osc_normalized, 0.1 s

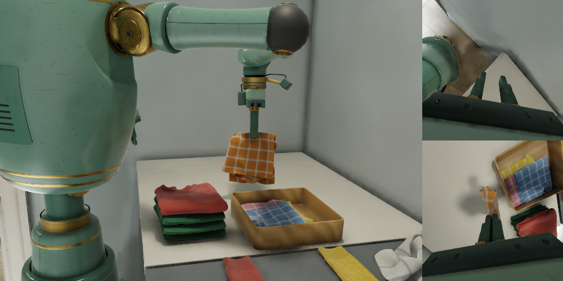R 308 -408 995, -5 -4 -100, -89 -45 6, 3. L 374 88 887, 30 0 -95, 91 -30 29, 30. Base. Camera -654 -786 1222, 86 46 -24, 47 -88 1

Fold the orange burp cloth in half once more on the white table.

[0.020, 0.018, -0.035, -0.007, 0.012, 0.067, 0.92, 0.000, 0.000, 0.000, 0.000, 0.000, 0.000, 0.46, 0.000, 0.000, 0.000]
